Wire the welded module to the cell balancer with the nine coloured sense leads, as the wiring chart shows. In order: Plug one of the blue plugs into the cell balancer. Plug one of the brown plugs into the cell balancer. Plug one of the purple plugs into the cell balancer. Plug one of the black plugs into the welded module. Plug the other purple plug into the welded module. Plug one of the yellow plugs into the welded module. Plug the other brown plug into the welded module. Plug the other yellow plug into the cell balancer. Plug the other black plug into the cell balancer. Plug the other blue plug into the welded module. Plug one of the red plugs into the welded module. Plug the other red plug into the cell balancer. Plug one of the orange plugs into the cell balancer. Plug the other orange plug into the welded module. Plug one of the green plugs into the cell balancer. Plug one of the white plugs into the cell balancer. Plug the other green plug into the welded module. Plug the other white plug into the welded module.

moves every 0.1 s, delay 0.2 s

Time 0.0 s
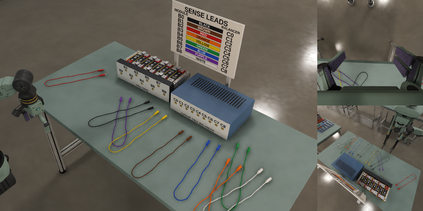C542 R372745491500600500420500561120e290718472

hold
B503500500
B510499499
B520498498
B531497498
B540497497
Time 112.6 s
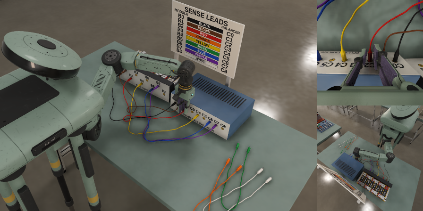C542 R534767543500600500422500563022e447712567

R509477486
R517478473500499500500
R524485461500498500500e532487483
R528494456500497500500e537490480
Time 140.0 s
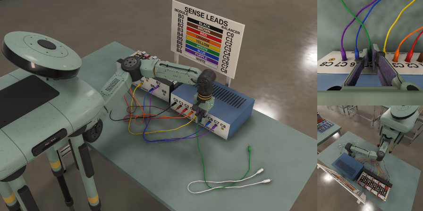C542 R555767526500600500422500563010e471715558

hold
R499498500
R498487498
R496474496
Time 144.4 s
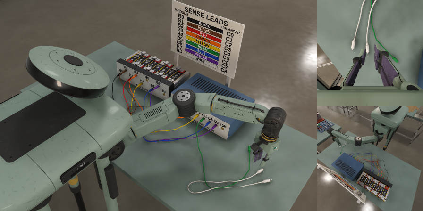C542 R613766460499600500446499584022e532718496

hold
R500500501500500499500
R500500500
hold
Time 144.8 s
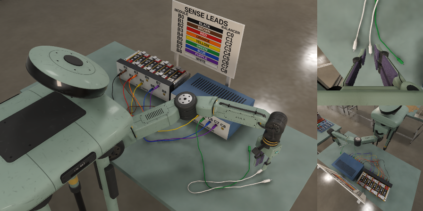C542 R614768460500600500446500584022e532719497

R500502500
R499514500500498500500
R499526499500496500500
R499529499500496500500
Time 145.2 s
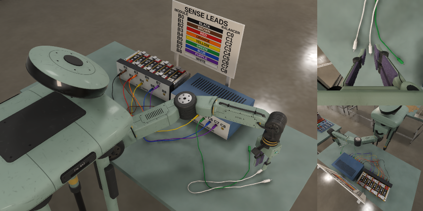C542 R614769460500600500446500584022e532719497

R499523500e501508503
R500513500500499500500
hold
hold
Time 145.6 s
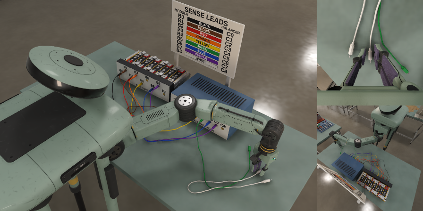C542 R614780460500600500442500582022e532724499

R500501500500500500490
R500501500500500500490
R500501500500500500479
hold
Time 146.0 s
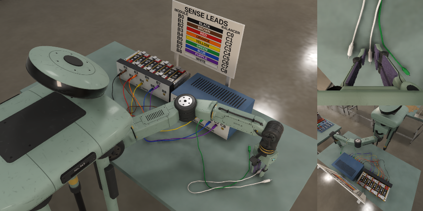C542 R614780460500600500442500581019e532724499

R500500500
hold
hold
hold
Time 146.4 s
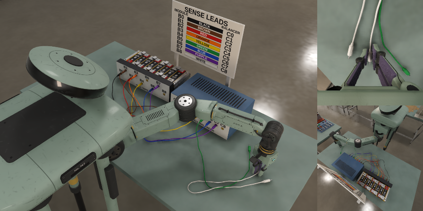C542 R614780460500600500442500581011e532724499

hold
hold
R496486505
R490472511500499500500
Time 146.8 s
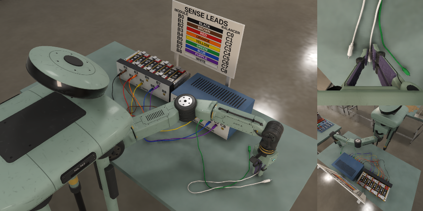C542 R614780460500600500442500581010e532724499

R480467521500496500500
R472472529501494500500e475481534
R466479536501493500500e468482540
R463484539500492500500e465486541
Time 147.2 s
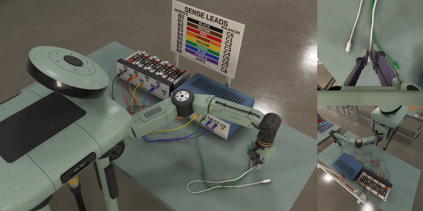C542 R608770466501600500439500579010e525718509

R463488540500492501500e464490538
R462489541500492501500e461490536
R461490540500492501500e460492533
R461492540501492500500e457494531
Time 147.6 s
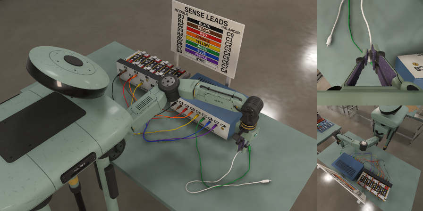C542 R592763482502600501430500572010e509712525

R464500538501494500500e460499527
R468509534500495501500e464503523
R477516524
R489518511500499501500
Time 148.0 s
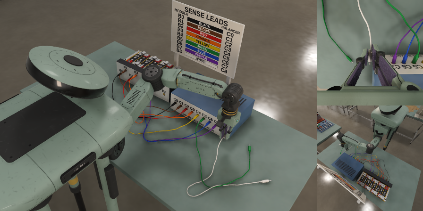C542 R576761498503600503423500564010e491711537

R497513503
hold
hold
hold
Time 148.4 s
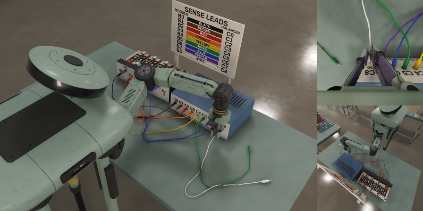C542 R571767503502600502422500563010e488714539

R504500504499499501500
R507499508498499502500
R508500510498499501500
R509500509
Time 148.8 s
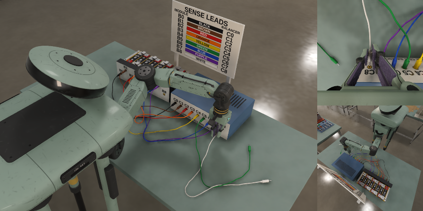C542 R572767504501600501422500562010e489714539

R509500509
R508500510
R506500508
hold
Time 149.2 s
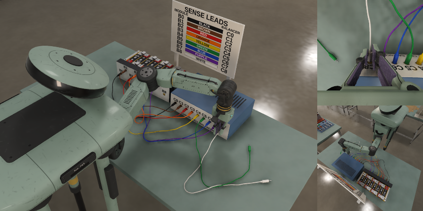C542 R575767508500600499421500562010e491716539

R501500502
R500500501
hold
R500500501
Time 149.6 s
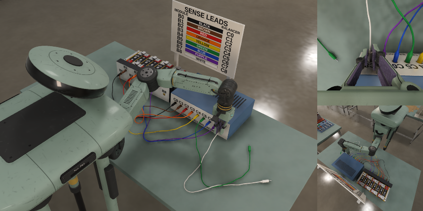C542 R575767508500600500422500562010e491716539

hold
hold
R500500501500500500514
R500500501500500500512
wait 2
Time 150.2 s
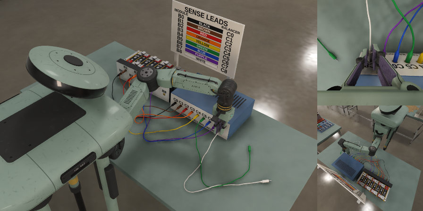C542 R575767508500600500422500562015e491716539

hold
hold
R500493497500499500500e501492497
R502480492500498500500
R505475480501494500500
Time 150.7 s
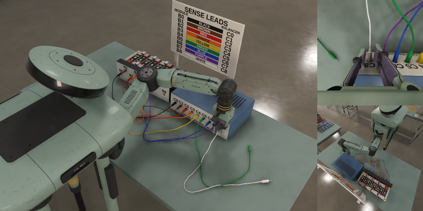C542 R575767508500600500421500562022e491716539

R508483463500489500500
R516495456500485500500e527490479
R527503462500483500500e533495475
R539506473500482500500e537500471
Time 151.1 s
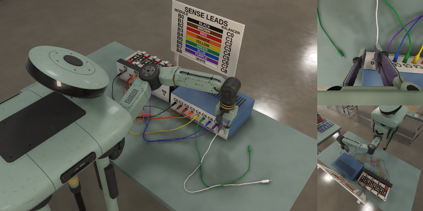C542 R578759497500600500415500552022e498710532

R547507490500483500500e537506470
R549508502500484499500e535509470
R548511506500485499500e532510469
R539515506500489499500e526512474
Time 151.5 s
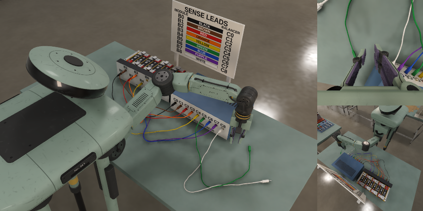C542 R596761488499600500404499528022e514711519

R524517505500494499500
R512514504
hold
hold
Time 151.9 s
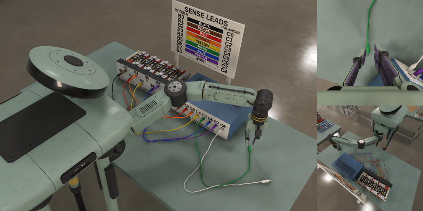C542 R609766490499600500401499515022e522715512

hold
hold
hold
R501515500
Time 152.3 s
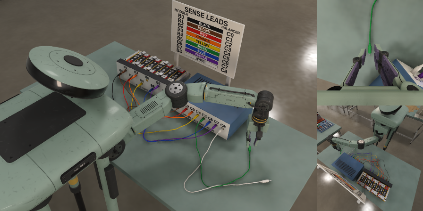C542 R610768491500600500401500515022e523716512

R501529500
R501533500
R500525500
R499514500
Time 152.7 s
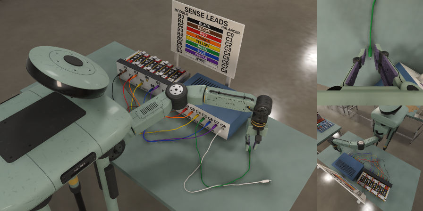C542 R610777491500600500401500515022e523721513

hold
hold
R500503501500501500478
hold
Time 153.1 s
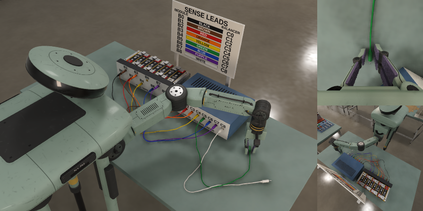C542 R610780491500600500401500515022e523723514

hold
hold
hold
hold
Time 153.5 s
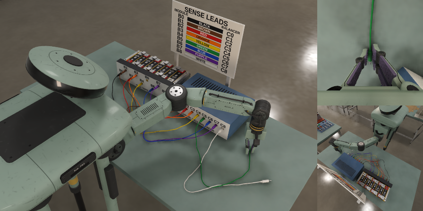C542 R610780491500600500401500516011e523723514

hold
hold
hold
hold
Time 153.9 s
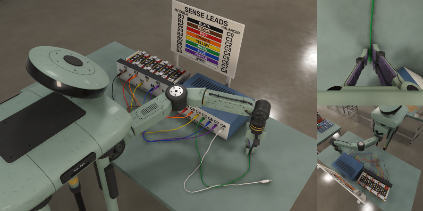C542 R610780491500600500401500516010e523723514

R498487500e497489500
R494472500
R482460499
R470461498500501500500
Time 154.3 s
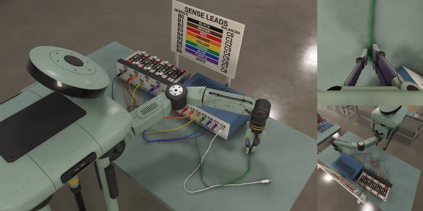C542 R609775491500600500401500516010e522719514

R458469499500503501500e469478525
R451480499500504501500e464481528
R447490499500504501500e462486528
R445495499499504501500e461490527
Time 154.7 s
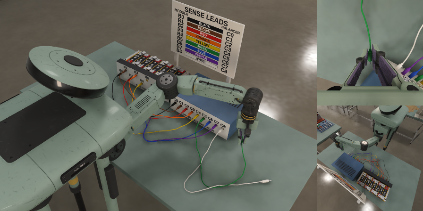C542 R596762490501600501402501519010e513712521

R445497501499504502500e460494526
R446497506499504502500e459495524
R447497512499504502500e456497522
R449497517500504501500e453500521
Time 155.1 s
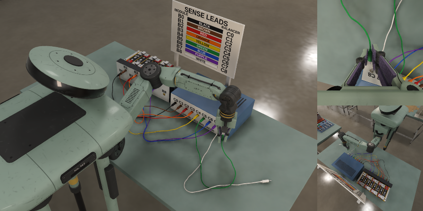C542 R570760490501600501403501525010e491706535

R449497522500505501500e450502519
R450497525499505501500e448504517
R453497528499504501500e448506514
R455497531500504501500
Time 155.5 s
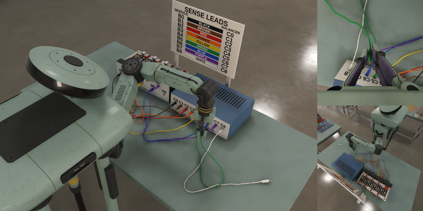C542 R550759497501600501405501531010e475706542

R457497534500504502500
R458497537500504502500
R460497536500504501500e449513501
R459497536500504500500e449512497
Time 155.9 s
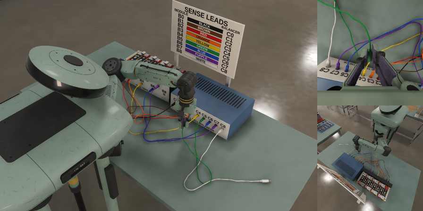C542 R529757512501600500407501537010e446712547

R460497536500504501500e449504492
R460498538500505501500e449497486
R461498539500505501500e454500485
R463497540500504501500e458495482
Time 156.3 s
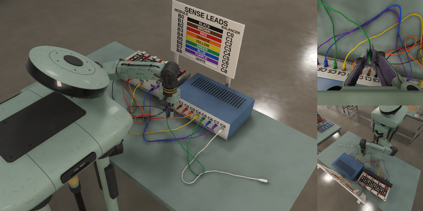C542 R511756528501600500410501543010e424714543

R464497542500504501500e463496482
R465497542501504500500e468494481
R468497544501504500500e474494483
R471497545501504501500e483498489
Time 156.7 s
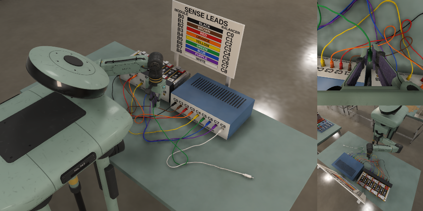C542 R495755545501600499413501549010e407713535

R474498548501504501500e489505495
R477498549501504500500e496507500
R483497551501504500500e503502503
R488498552500503500500e510490503
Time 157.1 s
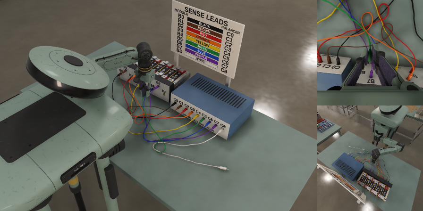C542 R483754565500600499416501554010e402715532

R492505551501502501500e514491505
R495512544e513502508
R498518529502501500500e508509508
R500519514e502510505
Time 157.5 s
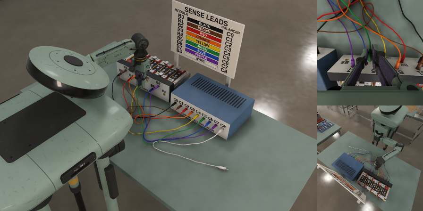C542 R479755584500600499418501557010e406712533

R501512504e500506502
hold
hold
hold
